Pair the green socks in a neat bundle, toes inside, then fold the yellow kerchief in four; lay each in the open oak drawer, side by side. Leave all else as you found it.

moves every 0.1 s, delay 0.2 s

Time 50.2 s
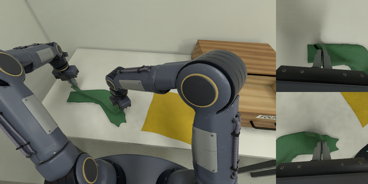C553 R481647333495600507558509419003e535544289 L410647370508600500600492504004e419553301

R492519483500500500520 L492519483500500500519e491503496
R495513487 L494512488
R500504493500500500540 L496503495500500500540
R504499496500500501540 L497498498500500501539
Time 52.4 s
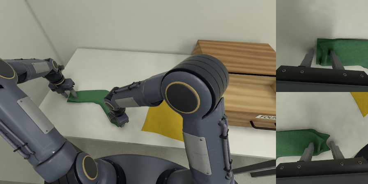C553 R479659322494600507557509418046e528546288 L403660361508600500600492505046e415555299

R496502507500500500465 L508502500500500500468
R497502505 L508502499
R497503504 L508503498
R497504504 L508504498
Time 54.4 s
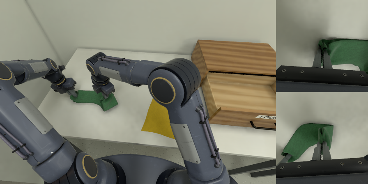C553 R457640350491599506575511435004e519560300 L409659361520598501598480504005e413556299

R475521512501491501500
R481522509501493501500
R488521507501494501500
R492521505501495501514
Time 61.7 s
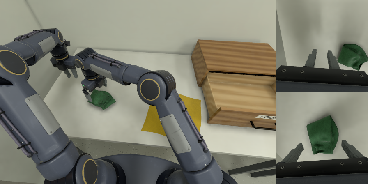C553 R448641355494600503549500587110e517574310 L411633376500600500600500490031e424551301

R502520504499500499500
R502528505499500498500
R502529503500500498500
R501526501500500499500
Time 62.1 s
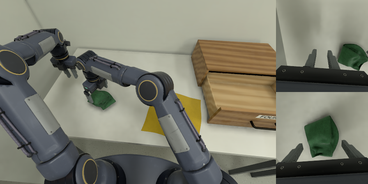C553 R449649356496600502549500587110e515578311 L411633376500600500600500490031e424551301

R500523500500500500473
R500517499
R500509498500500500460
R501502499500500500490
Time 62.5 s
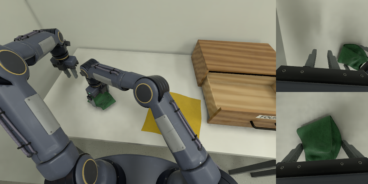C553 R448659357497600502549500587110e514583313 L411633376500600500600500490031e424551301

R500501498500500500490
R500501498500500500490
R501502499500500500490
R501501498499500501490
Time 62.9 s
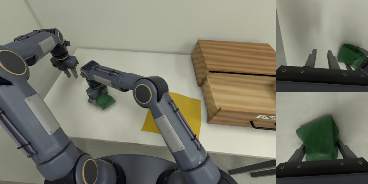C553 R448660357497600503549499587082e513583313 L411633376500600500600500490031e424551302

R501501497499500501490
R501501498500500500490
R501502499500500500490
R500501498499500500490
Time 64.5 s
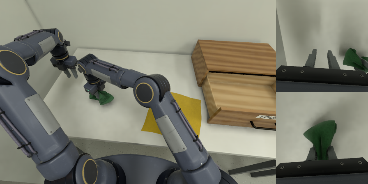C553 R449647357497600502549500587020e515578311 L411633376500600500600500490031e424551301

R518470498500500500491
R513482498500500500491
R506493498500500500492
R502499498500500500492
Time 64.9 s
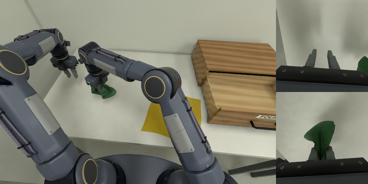C553 R456635356497600502548499587016e521569309 L411633376500600500600500490031e424551301

hold
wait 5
R509497499e508499504
R519495499500499500500
R535493499499498500500
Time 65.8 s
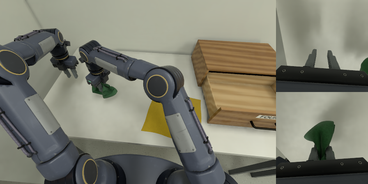C553 R456635356497600502548499588016e523569310 L411633376500600500600500490031e424551301

R547491498499497499500
R558489498499496499500
R563488497499495498500
R565488497499495498500
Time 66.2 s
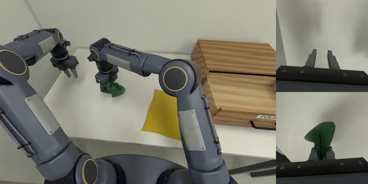C553 R472632356498600502545500589016e539559309 L411633376500600500600500490031e424551301

R567489497499494498500 L501499498
R566490497499494499500 L507499495
R565491497499495499500 L516499491
R567491497500495498500 L528499484500501500500e502490487
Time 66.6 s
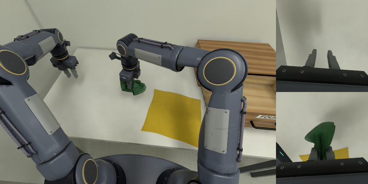C553 R500627356499600501538500592016e560551303 L411633375500600500600500490031e424551301

R567492496500495498500 L537500478500502500500
R567493496499494498500 L542500475500502500500
R566495496499494499500 L544500474500502500503
R565496497499495499500 L543500475500502500500
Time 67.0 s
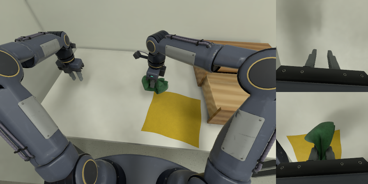C553 R528624355501600500531499595016e576547293 L424633369499600500599501488031e426546294

R565497496500495498500 L544501475
R567498496500495498500 L545502474500502499500
R566499495499495499500 L544502474
R566499496499496499500e520502485 L544502474500502500500
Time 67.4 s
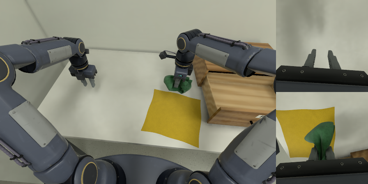C553 R556623355503600500524499597016e586545284 L443634358499600500599501486034e429541288

R564499495500496499500e518503487 L543502475500502500500
R565500495500496498500 L543503474500502499500
R564500494500497498500 L542503475500502499505
R565500494500497499500 L543503475
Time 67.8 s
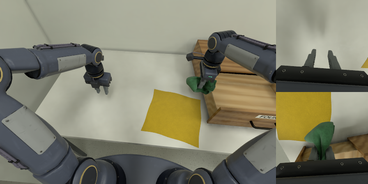C553 R585623353504600499519500598016e594546278 L461635348499600500599501483034e432539285

R566500494500496499500 L544503475500502500500
R566501493500496499500 L544504474
R564501493500497499500 L542504474499502499500
R564502493500497498500 L542504474499502499500
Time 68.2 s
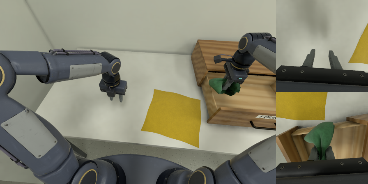C553 R613623352505600499514500599016e599548276 L480637338499600501598501481039e437538286

R562503494500497498500 L543505475500502499500
R561506493 L543505475500502499500
R556511493500499498500 L542505475500502500507
R553517493 L542506475500502500500
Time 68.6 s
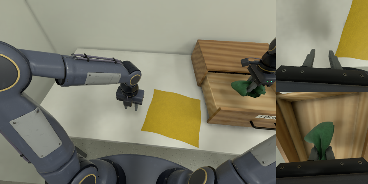C553 R640625349507600499511500599016e607555279 L499639327499600500598501478039e446538290

R552523493500499498500 L542507475500502499500
R546529494500499498500 L541509475500502499500
R538532495500499498500 L540511475
R525532496 L541512476500502499500
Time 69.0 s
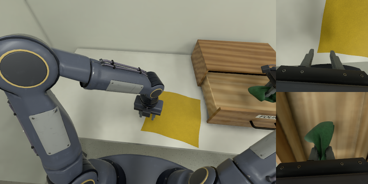C553 R664633347508600499511501599016e615567284 L517642317499600500597501475046e459539294

R513529498500500501500 L540512477
R504526499 L533511480500501499500
R500524499501499502500 L525508484500501500500
R499514499 L513504490
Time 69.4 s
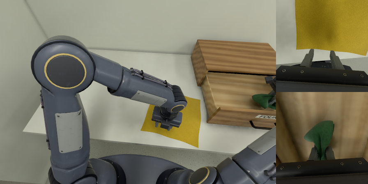C553 R673647346508600498511501599016e619576287 L535647307500600501596501473046e474542296

hold
hold
hold
hold
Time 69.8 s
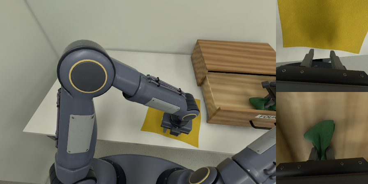C553 R674653346507600499510500599016e620578287 L540649304499600501596501472046e478543296

hold
R498499499
R497499500500499500500 L498499500
hold
R498498499
hold
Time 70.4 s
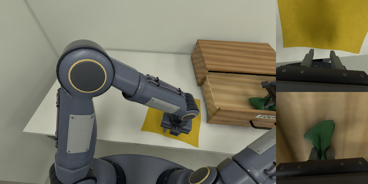C553 R673653346507600499510500599016e620578287 L540649304499600501596501472046e478543296

hold
R499498499500499500517
R499498499500500500540
R499498500500500500540
R499497500500500500540
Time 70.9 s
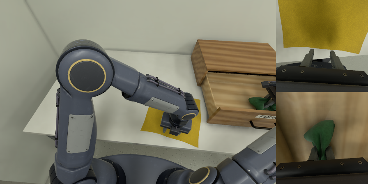C553 R673652346506600499510500599016e620577287 L540649304499600501596501472046e478543296

R499497499500499500540
R499497499500500500540
R499497499500500500540
R499498499500500499537
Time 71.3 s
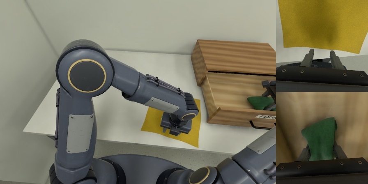C553 R673652346506600499510500599063e620577287 L540649304499600501596501472046e478543296

R499498499
R499497499500500500500
R499497499
R499496499
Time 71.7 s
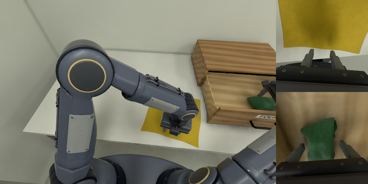C553 R673651346507600499510500600100e620577287 L540649304499600501596501472046e478543296

R498485499
R497472499
R495463500500502500500
R491460502500505500488
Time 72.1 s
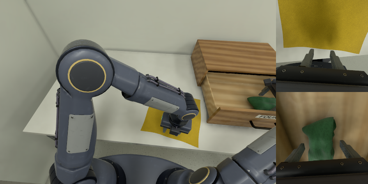C553 R673645346507600499510500600100e619575287 L540649304499600501596501472046e477543296

R476463508501512500500
R459468513501519500478e484477498
R446479513501523501500
R440489512501525501487
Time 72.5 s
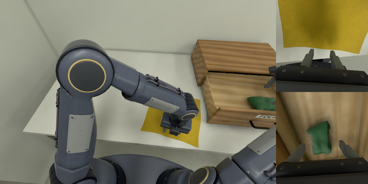C553 R663630349506600499526499596081e614567286 L540649304499600501596501472046e477543296

R439495509500524501500
R438496507500522501491
R436496506501522501500
R436496506501522501491
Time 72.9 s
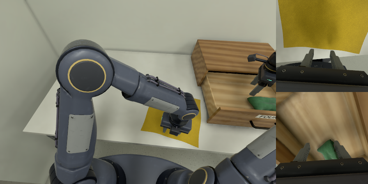C553 R638627353505600498558499582059e604556283 L540649304499600500596501472046e478543296

R438497505501521501500
R438498505501522501490
R437498506501523501500
R436500507500523501505
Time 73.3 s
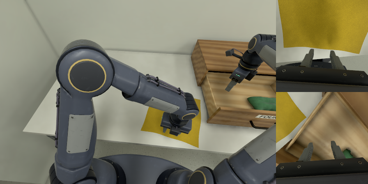C553 R611626356504600498581498559040e596549281 L540649304499600501596501472046e478543296

R440505508501525501500
R442511509501529501500
R443520509501530501500
R445528508501529501500
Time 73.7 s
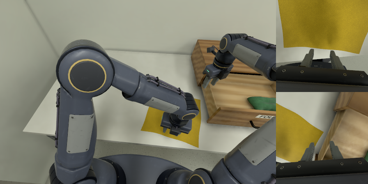C553 R585629359502600498597499525045e588547285 L540649304499600501596501472046e478543296

R451534507501527501500
R456535507501525501500
R464529506501520501500
R475520504501514500500e491507515
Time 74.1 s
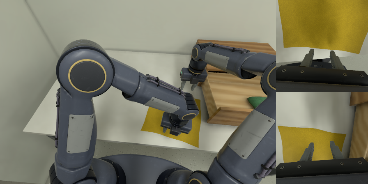C553 R566641362501600499599499488045e582548292 L540649304499600501596501472046e478543296

R486510502501507500500
hold
hold
R500499499
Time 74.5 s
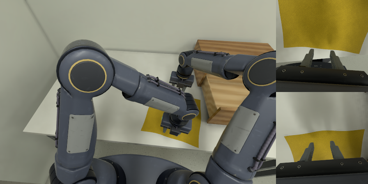C553 R557649364500600500596500472045e577551299 L540649304499600501596501472046e478543296

hold
hold
hold
R500500499
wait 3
R502506503500501500500 L500507502500501499500
R505514506500502500500 L500515505499502499500
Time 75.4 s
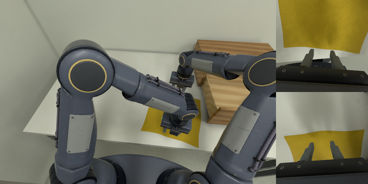C553 R558649364500600500596500472045e578551299 L540649304499600501596501472046e478543296

R505519506 L500519506e507510513
R502518503501501500500 L500518503500501500500e507509511
R500515501 L500516500
R499513499 L500513499
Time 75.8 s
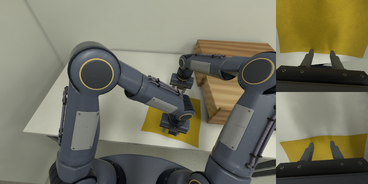C553 R559656366500600500595500470045e578555303 L540656306500600500595500470046e481547300

R500507499 L499507499
R500503499 L499503499
L499502499
R500502499500500500490 L499502499500501500490
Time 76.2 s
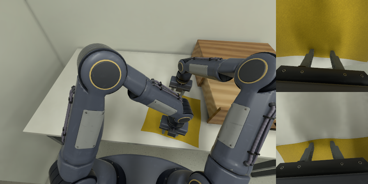C553 R559660366500600500595500470045e578556304 L541660307500600500595500470046e483548301

L499503499500501499490
R500503499500500500490 L499503499500500499490
R499502499 L500503499500500500490
R499502499500500500490 L500503499500500500490
R499502499500500500490 L500503499500500499490
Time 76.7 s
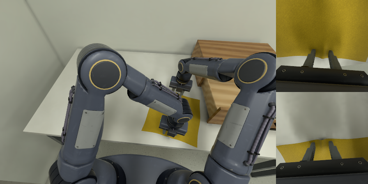C553 R560660366500600501595500469036e578556305 L540660307500600500595500470031e483548301

R499502499500500500490 L499503499500500499490
L500503499500500500490
R500502499499500500490 L500503499499500500492
R500502499500500500490 L500503499499500500494
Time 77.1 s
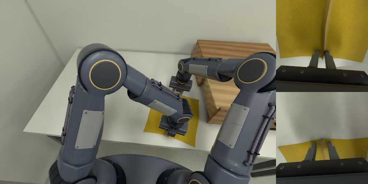C553 R559660366500600501595500469026e578556305 L541660307500600500595500470012e483548301

R500502499500500500490
hold
R499501499500500500490 L498501499
R499496499500500500492 L498496499
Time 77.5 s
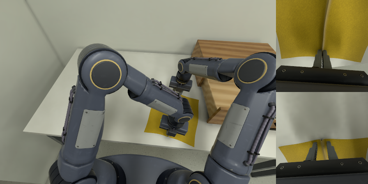C553 R559660366500600501595500469022e577556305 L541660307500600500595500469003e483549302

R499491499500500500492 L498492499
R499491499500500500493 L499492499
hold
hold
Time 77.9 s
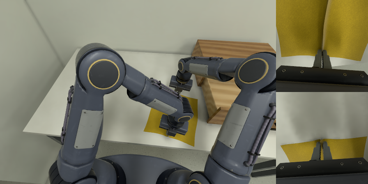C553 R559658366500600500595500469002e577555303 L540658306500600499595500470003e482548300

hold
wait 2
R499487499 L499487499
R498473499 L498473500
R494460500 L495461500501500499500
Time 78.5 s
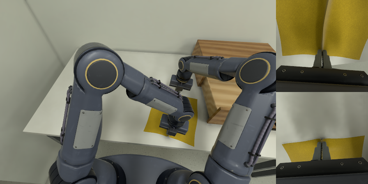C553 R559657366500600500595500469002e577554302 L540657306500600499595500470003e481547300

R490456501 L490457500
R484453502 L484454502
R477457502 L478457503
R469466504 L469466504
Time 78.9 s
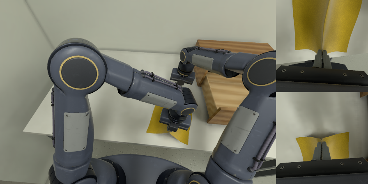C553 R557643366500600500595500469002e577550298 L538643307501600500595499470003e473542296

R462474505 L461474505
R456480506 L455481506
R455486506 L455487506
R460492505 L461492505
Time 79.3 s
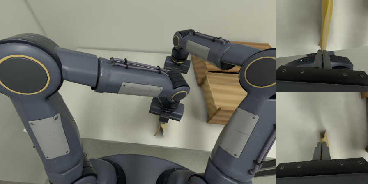C553 R543626368500600500595500469002e568548298 L524627309501600500595499469003e452536286

R470496504 L471496503
R484498502 L484498501
L494499500
hold
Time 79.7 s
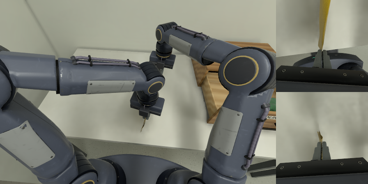C553 R528623371500600500595500469002e561550301 L509624311501600500595499469003e443535280

hold
hold
hold
L501500499
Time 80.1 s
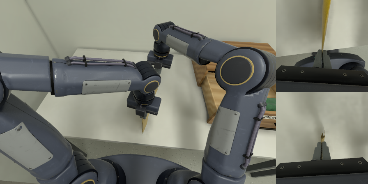C553 R527623371500600500595500469002e561550301 L508624311501600500595499469003e442535280

hold
hold
R499499499
hold
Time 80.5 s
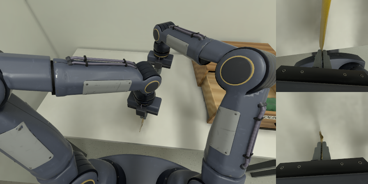C553 R527623371500600500595500469002e561550301 L508624311501600500595499470003e443535280

hold
hold
hold
hold
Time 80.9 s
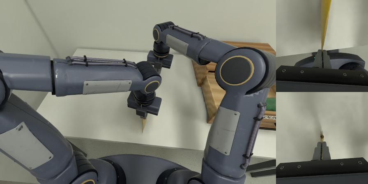C553 R527623371500600500595500469002e561550301 L508624311501600500595499469003e443535280

hold
hold
hold
hold
